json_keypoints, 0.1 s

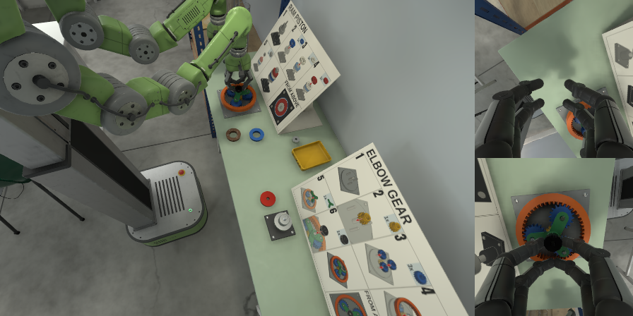R 511 113 74, 0 0 -100, -99 14 0, 22, tips 18 -20 147, 18 18 146, -18 6 142, -18 -5 142. L 488 272 96, 0 0 -100, 82 -57 0, 32, tips 18 24 147, 18 -24 147, -18 -24 147, -18 23 147. Base. Camera 288 -534 727, 16 44 -88, 95 -32 1
{"right": {"points": [510.8, 113.2, 194.2, 531.6, 110.4, 74.2, 490.2, 116.1, 74.2], "thumb": [18.3, -19.5, 146.9], "index": [18.4, 18.2, 146.4], "middle": [-18.4, 5.6, 142.1], "ring": [-18.4, -5.4, 142.1]}, "left": {"points": [488.2, 272.2, 216.3, 509.5, 257.2, 96.3, 466.8, 286.5, 96.2], "thumb": [18.5, 23.6, 146.8], "index": [18.4, -24.2, 146.5], "middle": [-18.4, -23.6, 146.7], "ring": [-18.4, 23.5, 146.7]}, "base": [0.0, 0.0, 0.000]}

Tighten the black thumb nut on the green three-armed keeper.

{"right": {"points": [518.0, 109.6, 193.2, 528.8, 101.8, 73.2, 507.2, 117.1, 73.2], "thumb": [18.3, -0.5, 139.9], "index": [18.4, -3.8, 137.4], "middle": [-18.4, -4.4, 137.1], "ring": [-18.4, 4.6, 138.1]}, "left": {"points": [488.0, 271.8, 216.4, 509.4, 256.8, 96.5, 466.6, 286.3, 96.4], "thumb": [18.5, 24.2, 146.8], "index": [18.4, -24.1, 146.6], "middle": [-18.4, -23.5, 146.7], "ring": [-18.4, 23.4, 146.7]}, "base": [0.1, -0.1, 0.000]}
